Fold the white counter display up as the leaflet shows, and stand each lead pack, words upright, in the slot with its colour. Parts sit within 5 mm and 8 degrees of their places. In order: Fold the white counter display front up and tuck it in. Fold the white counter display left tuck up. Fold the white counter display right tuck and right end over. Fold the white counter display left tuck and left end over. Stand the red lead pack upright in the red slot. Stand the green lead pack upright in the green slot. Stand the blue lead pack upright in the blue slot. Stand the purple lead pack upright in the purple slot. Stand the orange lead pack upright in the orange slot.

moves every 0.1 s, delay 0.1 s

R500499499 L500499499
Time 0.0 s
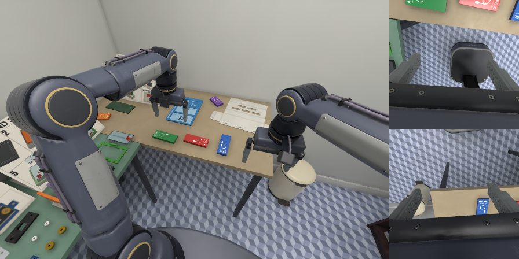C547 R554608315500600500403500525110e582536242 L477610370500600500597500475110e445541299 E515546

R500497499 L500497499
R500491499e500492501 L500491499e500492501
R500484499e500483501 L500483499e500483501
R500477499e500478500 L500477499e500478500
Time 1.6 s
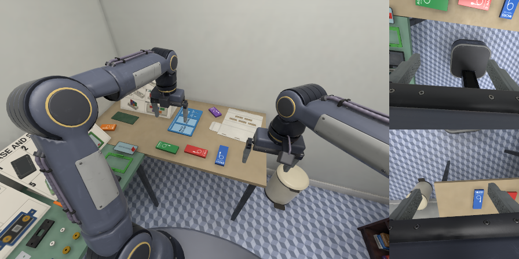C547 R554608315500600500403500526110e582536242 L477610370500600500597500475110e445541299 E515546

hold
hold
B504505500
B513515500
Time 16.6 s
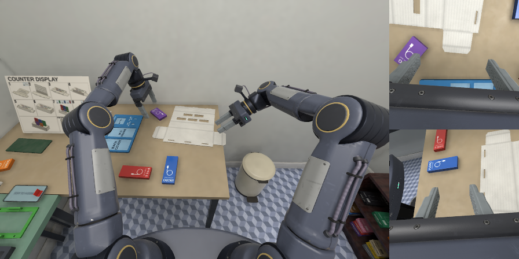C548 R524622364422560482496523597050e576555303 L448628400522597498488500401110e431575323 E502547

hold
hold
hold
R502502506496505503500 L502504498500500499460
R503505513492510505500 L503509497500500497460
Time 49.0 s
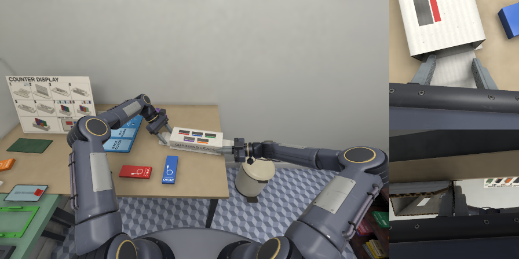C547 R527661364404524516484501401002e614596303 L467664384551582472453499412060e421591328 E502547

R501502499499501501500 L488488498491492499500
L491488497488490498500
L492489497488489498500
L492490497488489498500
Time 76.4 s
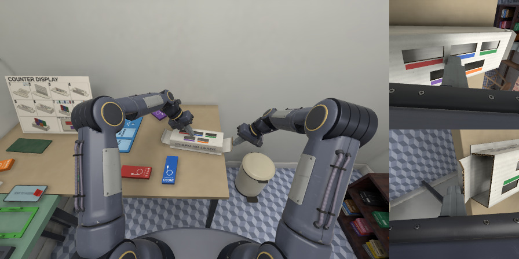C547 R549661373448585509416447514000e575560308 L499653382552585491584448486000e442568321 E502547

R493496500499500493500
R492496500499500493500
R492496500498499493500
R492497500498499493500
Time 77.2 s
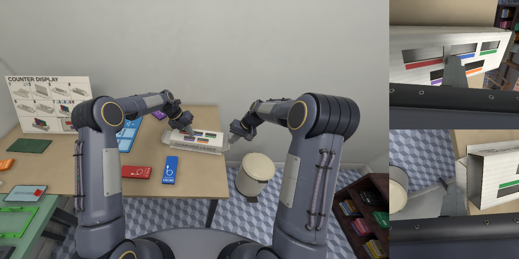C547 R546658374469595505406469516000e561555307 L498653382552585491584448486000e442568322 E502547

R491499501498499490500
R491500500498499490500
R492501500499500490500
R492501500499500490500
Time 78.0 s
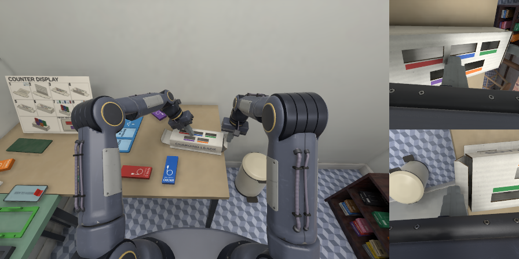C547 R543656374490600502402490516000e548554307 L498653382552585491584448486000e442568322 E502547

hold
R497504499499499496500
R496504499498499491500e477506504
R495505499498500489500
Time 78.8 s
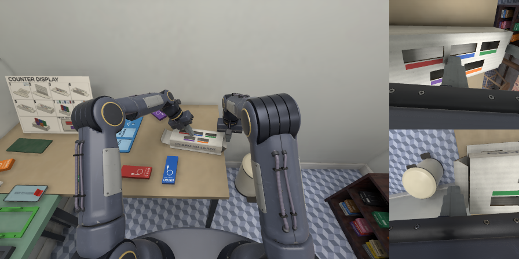C547 R542656374507600499402507516000e538556308 L498653382552585491584447487000e442568322 E502547

hold
hold
hold
hold
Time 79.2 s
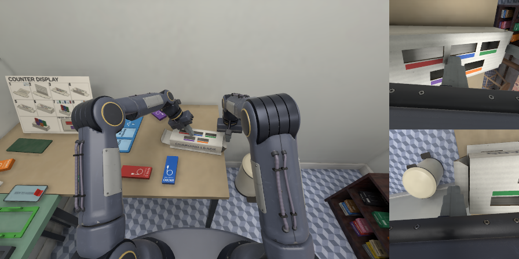C547 R542656374507600499402507516000e538556308 L498653382552585491584447487000e442568322 E502547

R496505499
R495504499
R494504499
R493505499
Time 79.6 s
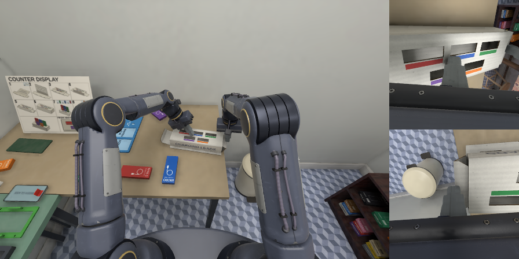C547 R541655375507600499402507516000e538556308 L498653382552585491584447487000e442568322 E502547

R493505499
R494505499
R495505499
L501504498
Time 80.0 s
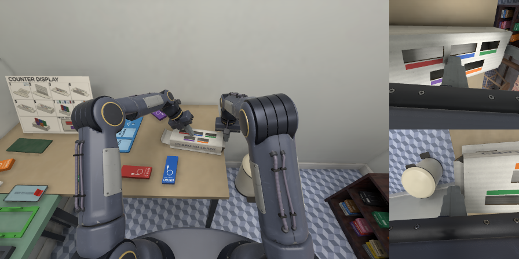C547 R540655375507600499402507516000e537556308 L499653382552585491584447487000e442568322 E502547

R497506499500500507500
R497506498502500513500 L501503498
R497505498503500516500
R498505498502500516500
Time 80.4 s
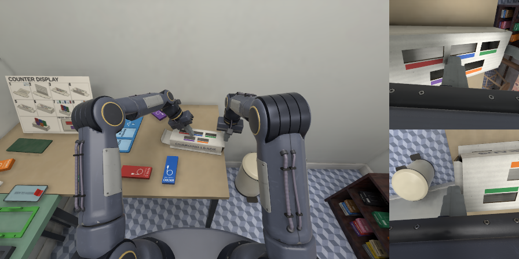C547 R539655375492600502402492516000e545555308 L498653382552585491584447487000e442568322 E502547

R498504498502500517500
R498504498502500516500
R497503498502500516500
R497503498502500516500
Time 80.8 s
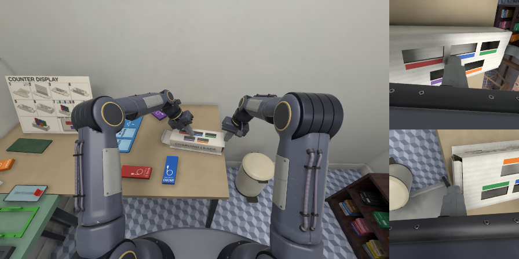C547 R539655375468595506407467515000e559555307 L498653382552585491584447487000e442568322 E502547

R497503498502500516500
R497503498502500516500
R497503498502500516500
R497503498502500515500
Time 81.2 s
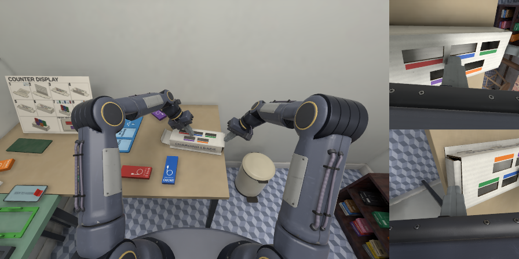C547 R539655375446583509418445513000e571558308 L498653382552585491584447487000e442568322 E502547

R496502498502500512500
R496502499501500510500
R495502499501499509500
R494502499501499509500
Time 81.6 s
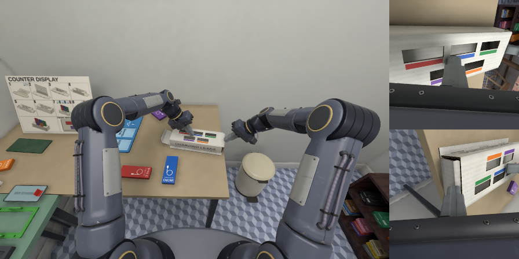C547 R538656375433573512428432512000e578562308 L498653382552585491584448487000e442568322 E502547

R494502499501500509500
R494502499501500508500
R494502499501499506500
hold
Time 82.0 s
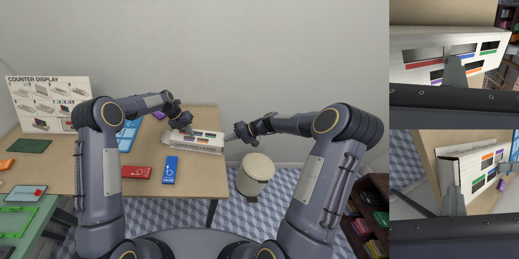C547 R538655375425565513436424510000e583565309 L498653382552585491584448487000e442568322 E502547

hold
L501504498
L501506498
L501507498
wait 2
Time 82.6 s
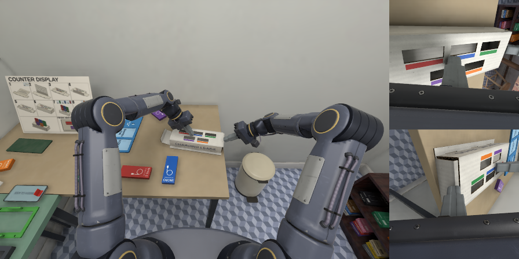C547 R538656375425564513436423510000e583565310 L498653382552585491584447487000e442568322 E502547

hold
L502507498
R494502499
R493502499
R492502499
R491502499
R490502499
hold
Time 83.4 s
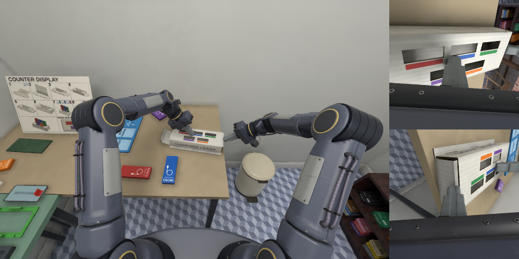C547 R537655376425564513436424510000e583565310 L498653382552585491584448487000e442568322 E502547

R492502499
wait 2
R492503499500499502500
R491502499500500505500
R491502499500500506500 L502507498
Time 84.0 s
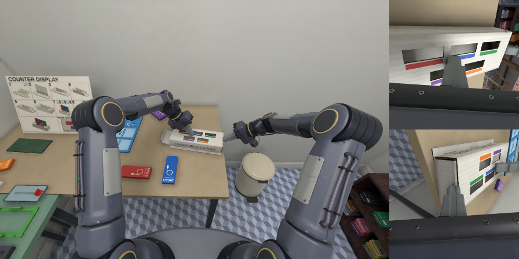C547 R537655376424563514438422510000e584566310 L498653382552585491584448487000e442568322 E502547

R490502499501499506500
R490502499501499506500
R490502499501499506500
R490502499501499506500e501509506
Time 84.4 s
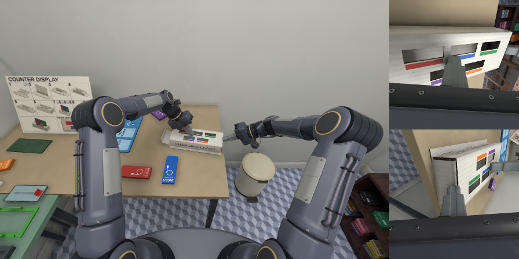C547 R536655376418556515445417509000e587569311 L498653382552585491584448487000e441568322 E502547

R490502499500499506500
hold
R490502499
hold
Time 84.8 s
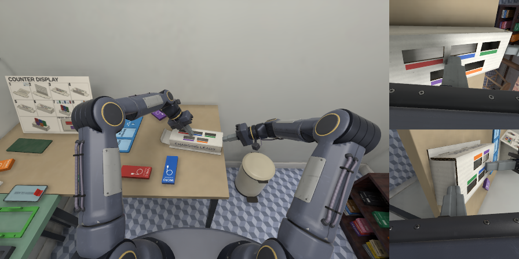C547 R536655376415551515450414508000e588570311 L498653382552585491584448487000e441568322 E502547

hold
R496499498
R501496497500499499500
R503492497499499495500
R505491498498500490500
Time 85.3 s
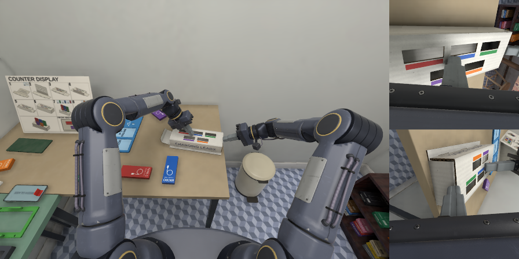C547 R537654375417554514447416508000e587568310 L498653382552585491584447487000e442568322 E502547

R504490499498500487500
R504492499498500487500
R502495499499500492500
hold
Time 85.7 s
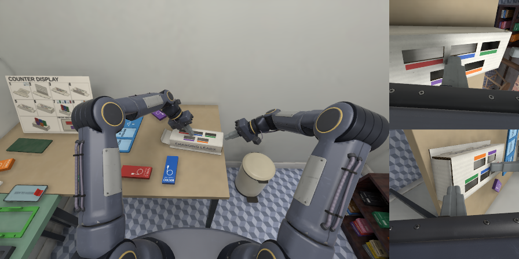C547 R538650375427567513434426510000e582561307 L498653382552585491584447487000e442568322 E502547

hold
hold
R492500501499500498500 L500496497
R483500503499500495500 L495487498
R479498503499500494500 L480487502
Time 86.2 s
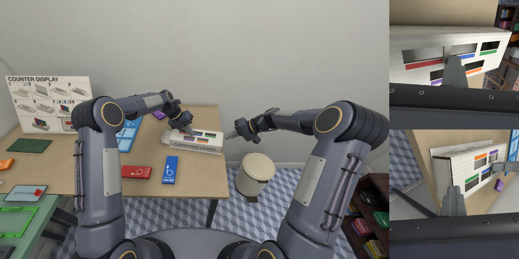C548 R536651375428569512432427511000e578560307 L498651381552585491584447487000e441567320 E502547

R479498502499500495500 L464495505501500501500
R479499503499500495500 L457500506
R480499503499500495500 L458500506
R480499503499500495500 L458499506500500501500
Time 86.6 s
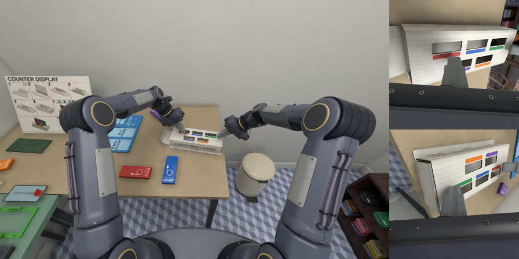C548 R527650377434575511427433512000e571559308 L483649384551586491584448486000e434567319 E502547

R480499503500500495500 L459500506
R480499503500500494500 L457500507501500502500
R481499502499500495500 L460502506
R480499503499500495500 L468506505500500500500
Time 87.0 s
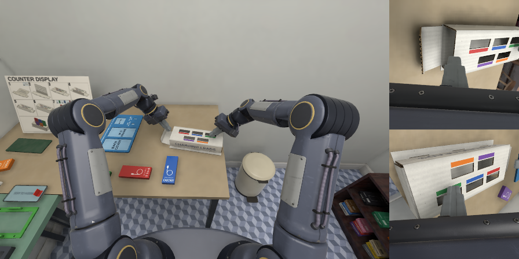C548 R518650378440580510421440513000e563558310 L465649387549587492585450486000e428570319 E502547

R480500503499500495500 L478511503499500498500
R481504503499500495500 L482513502
R485508501499500495500 L485512502500500498500
R491505500 L491507501
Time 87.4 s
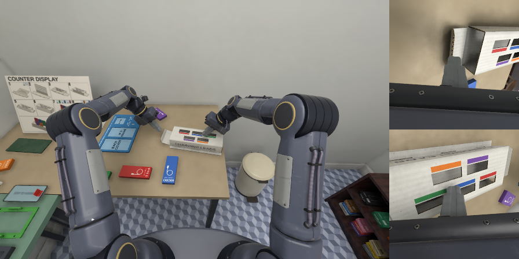C548 R510651380447584508417446514000e555559311 L455654389551585491584448486000e423575321 E502547

R497502499
hold
hold
hold
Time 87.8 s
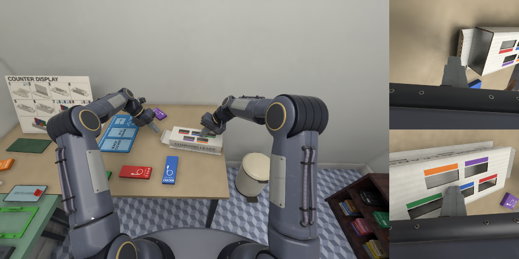C548 R508652380448585508416447514000e554559312 L453656389552585491584447486000e423576321 E502547

R501500499
hold
L501499499
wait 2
L501499499
hold
R501503499
R501507499
R501509499
R501510499
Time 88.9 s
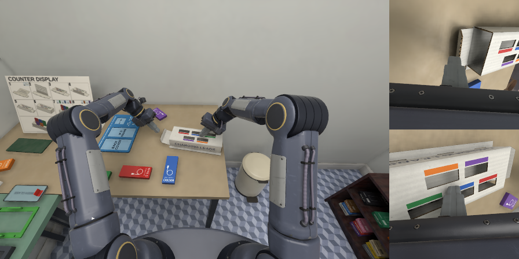C547 R508653381447585508417447514000e555559312 L453655389552585491584447486000e423576322 E502547

hold
hold
R501509499
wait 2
R501508499 L501505500500500498500
L502511500499500496500
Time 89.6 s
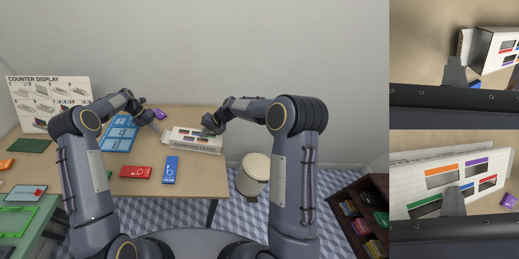C547 R508653381447584508417446514000e555559313 L453656390552585491584447486000e423577322 E502547

L503513500499500495500
L505512499499500495500
L507511498499500495500
L509509498
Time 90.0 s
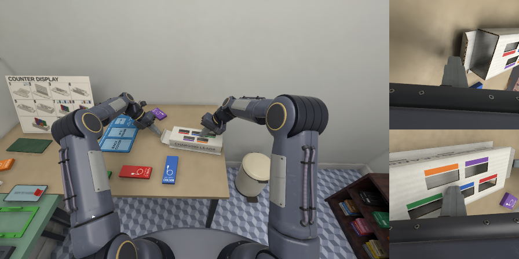C547 R508653381447584508417446514000e555559313 L455662389558581490580441487000e421582324 E502547

R501507499500501499500 L509503498501500500500
L507496498501500504500
L504494499501500506500
L505495499501500506500
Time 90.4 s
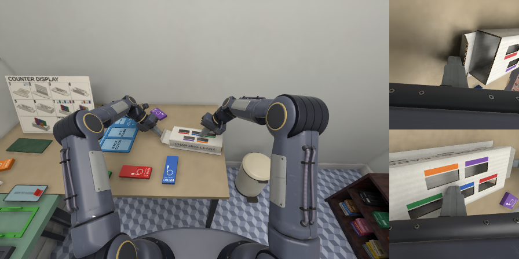C547 R508653381447584509417446514000e555559312 L458662389557582490581443487000e423580324 E502547

L505496499501500506500
L506496499501500506500
L506496499501501508500
R501508499 L508496499502500509500
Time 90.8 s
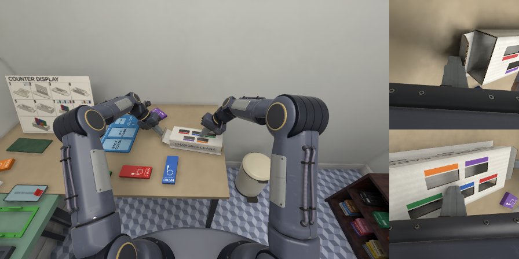C547 R509653381447585509417447514000e555559312 L459661389548587492586451486000e427576323 E502547

L509496498502500509500
L509496498501500509500
L508498498501500510500
L509499498502500510500
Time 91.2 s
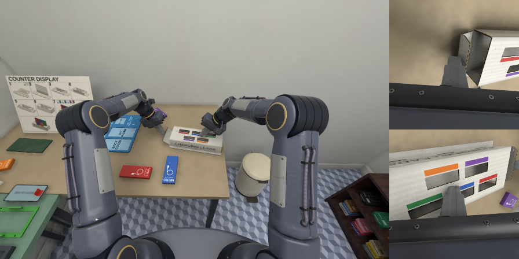C547 R509653381447584509417446514000e555559313 L460659389535593494592464485000e434570321 E502547

L509499498502500510500
L509499498501501510500
L509500498501501510500
L509501498502500510500
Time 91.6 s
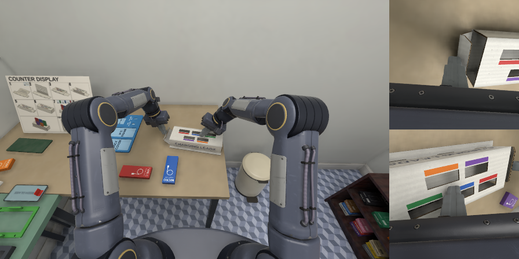C547 R509653381447584509417446514000e555559313 L462657389520598496597480484000e441566320 E502547

L509501498502500510500
L509502498502500510500
L508503498501500511500
L508503498501501510500
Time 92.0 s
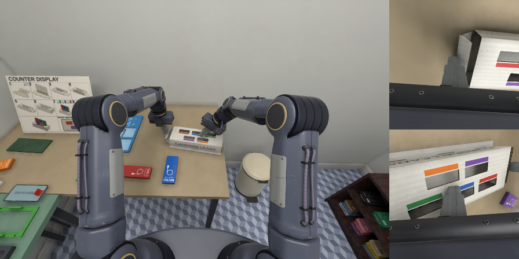C547 R509653381447584509417446514000e555559313 L464656388504600500599496484000e449564319 E502547

L507504498501501506500
hold
hold
hold
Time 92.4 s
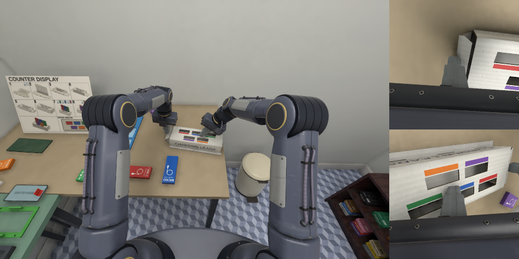C547 R509653381447584509417446514000e555559313 L465656388496600501599504484000e452563319 E502547

L504505498500500501500
L505505498500500503500
L507505498
L507505498
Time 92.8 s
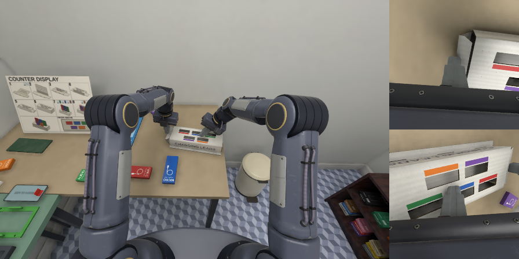C547 R509653381447584509417446514000e555559313 L465656388493600501598508484000e454563319 E502547

L507505498
L507505498
L507505498
L507505498
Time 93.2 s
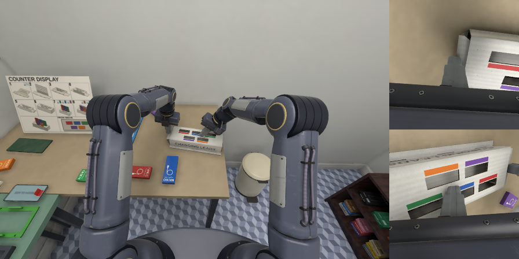C547 R509653381447584509417446514000e555559313 L467655388493600501598508484000e455563319 E502547

L505505498
L504505498500500499500
L503505498499500493500
L502504498497500486500
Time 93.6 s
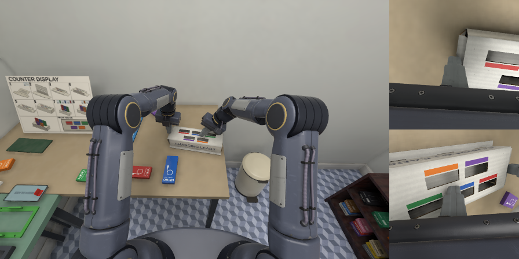C547 R508653381447584509417446514000e555559313 L468655388497600501599504484000e453563319 E502547

L501504499496500484500
L501504498497500484500
L501503498497500484500
L501502498497500484500
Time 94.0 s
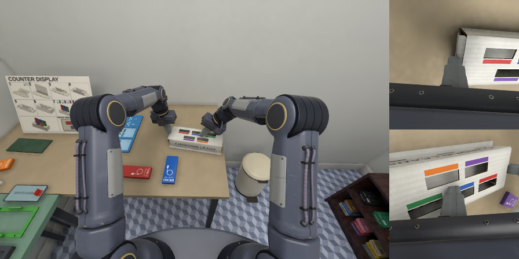C547 R509653381447584509417446514000e555559313 L468655387521598496596479484000e442565320 E502547

L502502499497500484500
L502502499497500484500
L502502499497500484500
L503502499497500485500
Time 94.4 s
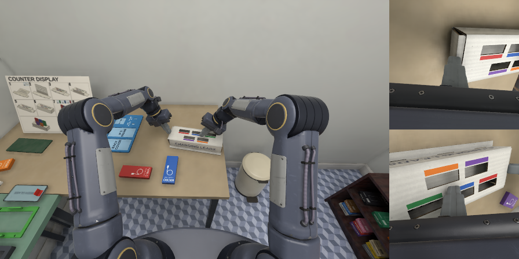C547 R509653381447584509417446514000e555559312 L468655387544590492588456485000e432570321 E502547

L503502498498500485500
L503501498498500484500
L504501498497500485500
L505501498497500487500
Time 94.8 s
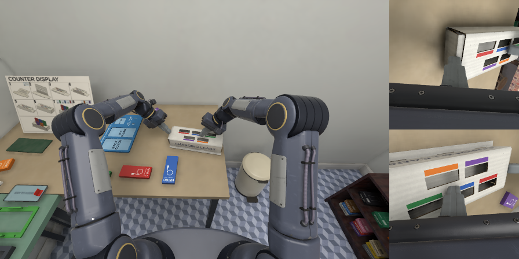C547 R509653381447585509417447514000e555559312 L469655387563577489576436487000e425577323 E502547

L507501498498500488500
L508501498498500488500
L507501498498500487500
L508501498498500487500
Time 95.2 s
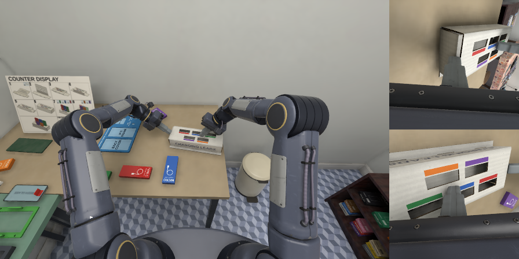C547 R509653381447585509417447514000e555559312 L470655387576564487563423489000e420584324 E502547

L507501498498500491500
L506501498499500495500
L506502498500500496500
L507502498499500496500
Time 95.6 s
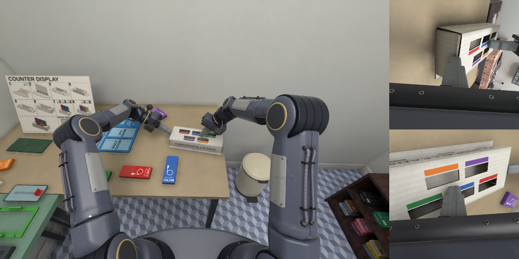C547 R509653381447585509417447514000e555559312 L471655387582556487555417491000e417588325 E502547

L507502498499501496500
L508502498499501496500
hold
L507502498500500499500
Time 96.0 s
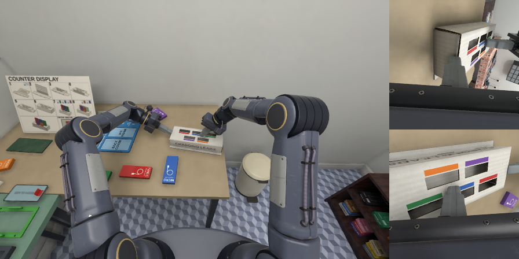C547 R509653381448585509417447514000e555559312 L471655387584552485551415491000e417590325 E502547

hold
hold
R497493493499501500540 L492491496499499500540
R494480488497502500540 L478481494497498501540
R488477483494506502540 L469482489493495502540
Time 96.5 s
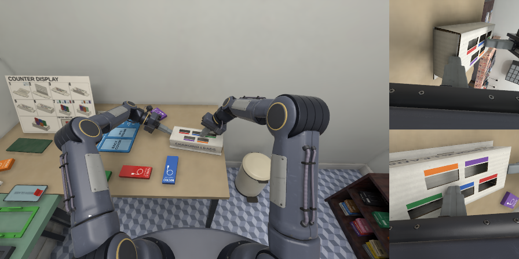C548 R508651379448585508417447516000e554556309 L468653386584552486551415493000e414587322 E502547

R484486480491510504540 L469492483489491502540
R483494479490511504540 L471499480487490502540
R482496479489512504540 L471500479486490503540
R481497478489512505540 L471501478485489503540
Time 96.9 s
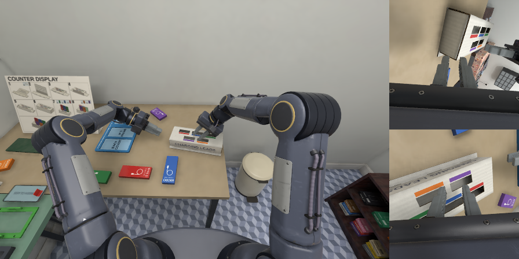C548 R501645371445583505423447534041e552552305 L455650379584552488554417514031e408581316 E502547

R481497478489512505528 L471502478486489503538
R481497479489511504500 L470502478486490503500
R480499479489511504500 L471502478486490502500
R477501481490511505500 L472502478487490502500
